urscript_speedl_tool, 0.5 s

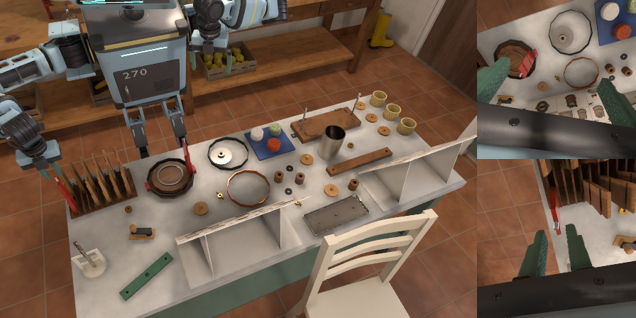R -578 864 625, 0 100 0, 91 0 43, 24. L -74 665 941, 0 100 0, 99 0 -12, 110. Base. Camera 1094, 2 78 63, 100 -3 0

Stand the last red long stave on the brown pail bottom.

speedl(in_tool([0.000, 0.001, 0.100, 0.00, 0.00, 0.00]), a=5) # right
rq_move(199) # right
speedl(in_tool([0.000, 0.000, 0.000, 0.00, 0.00, 0.00]), a=5) # left
rq_move(0) # left
set_base([0.000, 0.000, 0.000])
